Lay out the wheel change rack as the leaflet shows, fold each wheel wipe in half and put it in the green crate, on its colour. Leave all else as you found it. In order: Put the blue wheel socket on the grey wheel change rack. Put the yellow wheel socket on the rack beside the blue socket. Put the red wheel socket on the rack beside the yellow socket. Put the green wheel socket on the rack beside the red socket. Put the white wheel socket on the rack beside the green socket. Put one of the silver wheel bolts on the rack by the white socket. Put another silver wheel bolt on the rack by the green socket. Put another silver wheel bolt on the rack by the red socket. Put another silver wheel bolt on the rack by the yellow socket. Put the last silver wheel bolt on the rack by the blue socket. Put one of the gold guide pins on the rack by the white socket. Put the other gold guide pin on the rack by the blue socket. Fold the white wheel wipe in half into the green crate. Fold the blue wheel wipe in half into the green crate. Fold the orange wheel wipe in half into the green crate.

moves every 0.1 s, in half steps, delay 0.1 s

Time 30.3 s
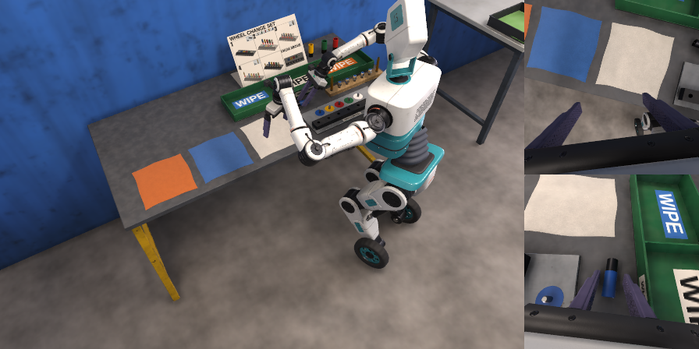C549 R521856684446582480465500594048e625786725 L488812592484598513564500577128e523782521

R500506500
R500504500
hold
hold
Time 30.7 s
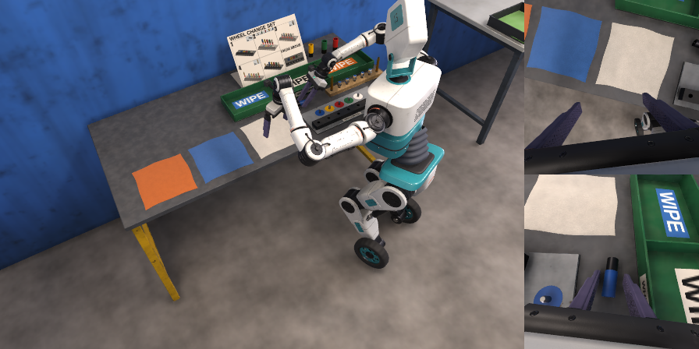C549 R521857683446582480465500594048e625787725 L488812592484598513564500577128e523782521

hold
R500500500502500499460
R500500500502500499460
R500500500500500500460
hold
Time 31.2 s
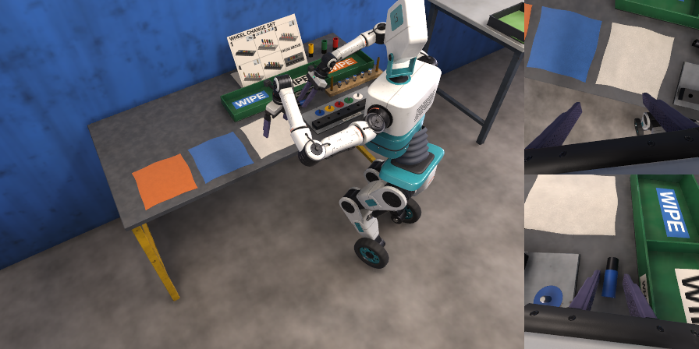C549 R521857683447582480465499594048e625787725 L488812592484598513564500577128e523782521

R500500500500500500460
hold
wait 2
R500488500
R500472500
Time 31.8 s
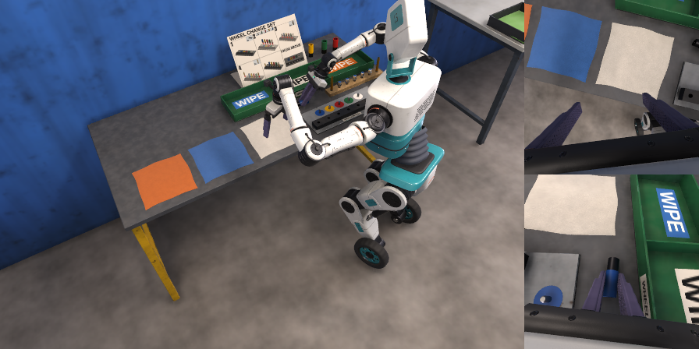C549 R521857683447582480465500594024e625787725 L488812592484598513564500577128e523782521

R500454500
R502444499
R504436498502496499500
R504436496504490498500e504466494
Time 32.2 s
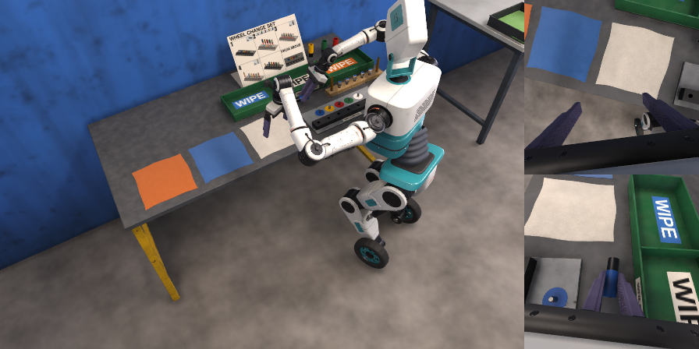C549 R521849684447582480465499594024e626783725 L488812592484598513564500577128e523782521

R506446495508482494500
R510462493512474492500
R513472491512472492500
R513478491513472491500
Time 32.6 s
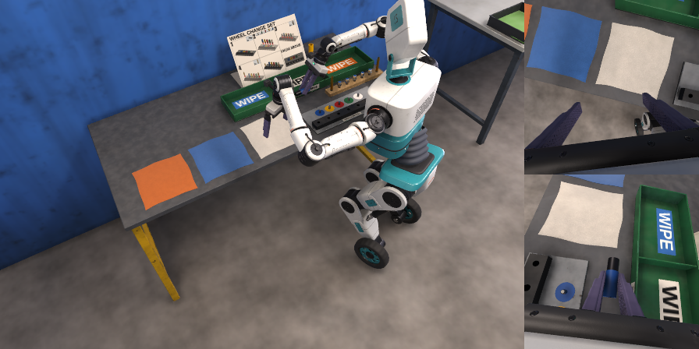C549 R523837682453586479452496588024e625777723 L488812592484598513564500577128e523783521

R512480492513470491500
R514484493513470491500
R514486493513472491500
R514488493513472491500
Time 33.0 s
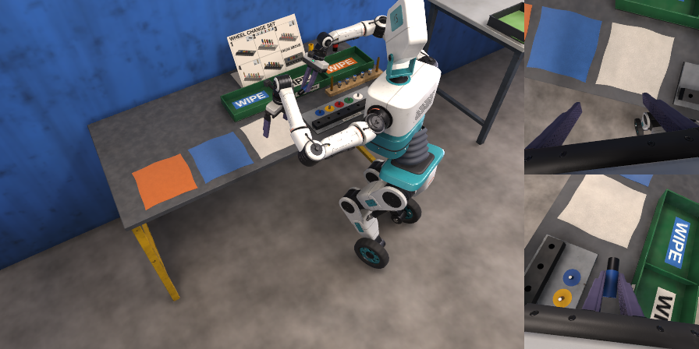C549 R526833681464591478433492574024e621775720 L488812592484598513564500577128e523783521

R512490494513472491500
R512490494513472491500
R512492494513472491500
R512492494513472491500
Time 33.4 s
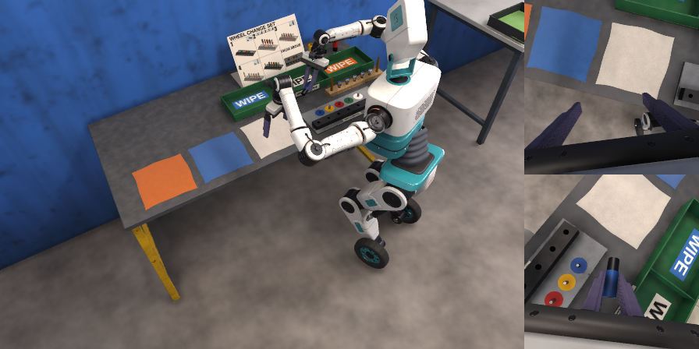C549 R529830679475595481418490557024e617772716 L488812592484598513564500577128e523783521

R512492494514472493500
R512494494517472494500
R512496496518472495500
R512496496516472496500
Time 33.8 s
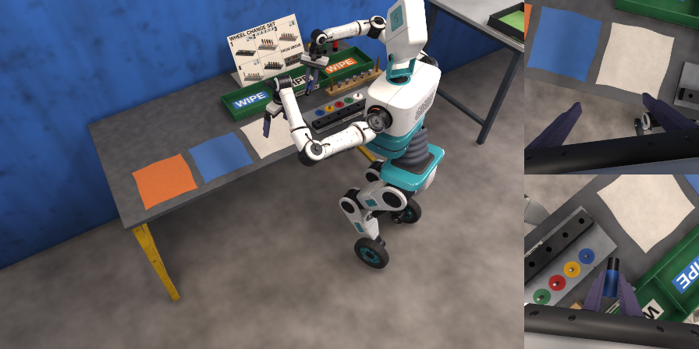C549 R532829678484598488407490536024e613770711 L488812592484598513564500577128e523783521

R512496496516472496500
R511496495517472498500
R512496494520472499500
R511498495519472502500
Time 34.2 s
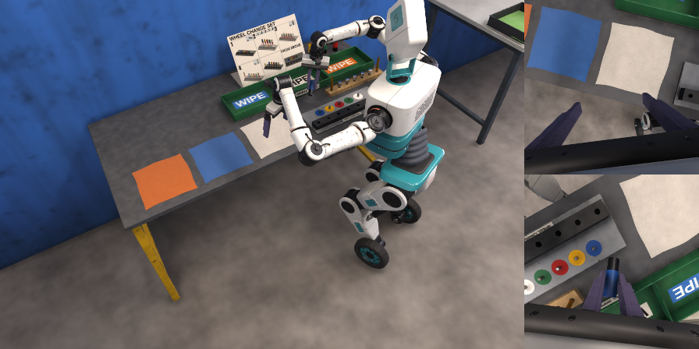C549 R534828677488599498402489514024e611767708 L488812592484598513564500577128e523783521

R510500493519474502500
R510500493519474502500
R508498494520474503500e505480493
R508500494518474504500e506480495
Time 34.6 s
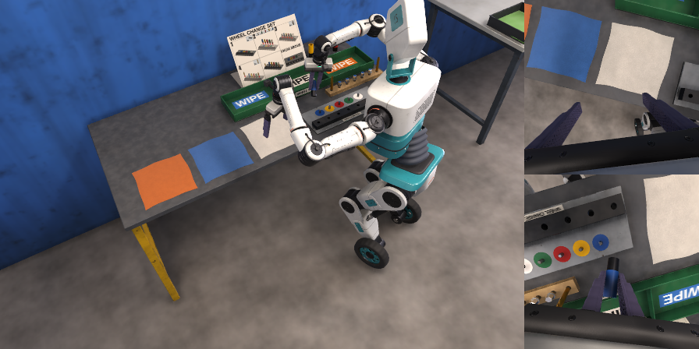C549 R537828675486599510401487491024e611764706 L488812592484598513564500577128e523783521

R507500492519474506500
R505502493519474506500
R504502491518474509500
R506502490518476509500
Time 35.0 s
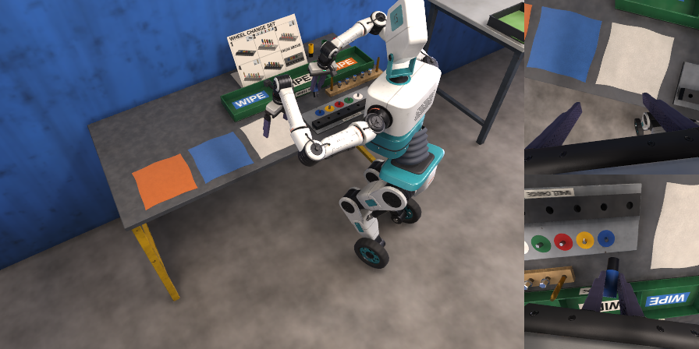C549 R538828674478595521406486469024e612761705 L488812592484598513564500577128e523783521

R507504492519476511500
R504504491519476511500
R504502491519476511500
R505504488519476511500
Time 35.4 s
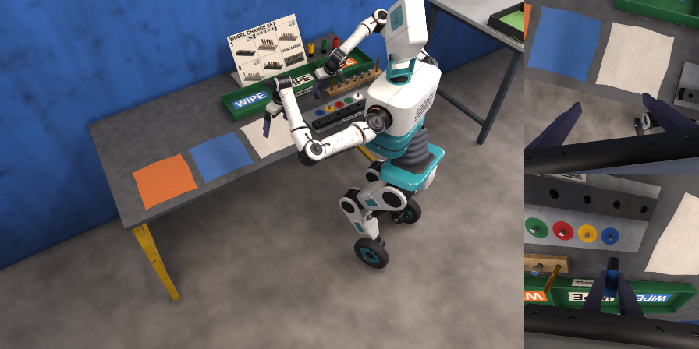C549 R539829672466589529415484449024e614758705 L488812592484598513564500577128e523783521

R505504488517476512500
R504502489518476513500
R504504489520476512500
R505504488519476511500
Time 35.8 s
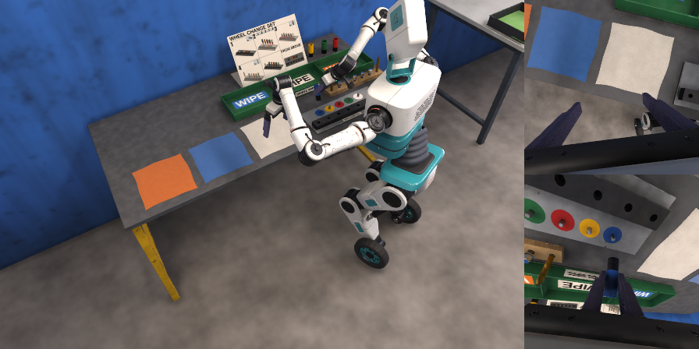C549 R540830669452581534428485432024e616756705 L488812592484598513564500577128e523783521

R505504488517476512500
R504504489518476513500
R503504487520476512500
R504506487520476512500
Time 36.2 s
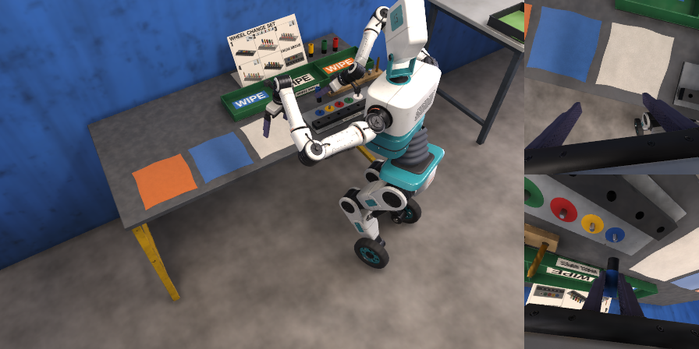C549 R541831667438570535443490418024e616754705 L488812592484598513564500577128e523783521

R505512484520476512500
R506518486517478512500
R504524489511484508500
R502528495506492504500
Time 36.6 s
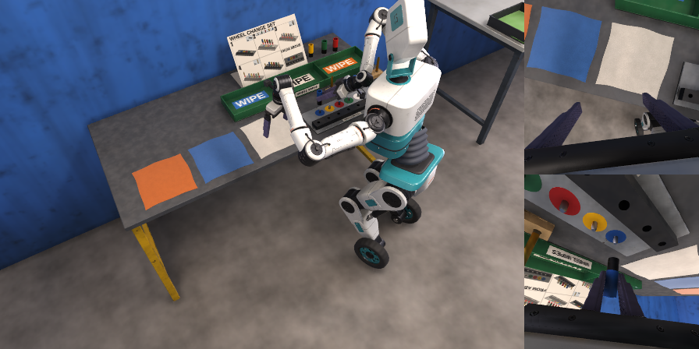C549 R542833664425559532460498408024e614755703 L488812592484598513564500577128e523783521

R502526499
R500518500
hold
R500502500
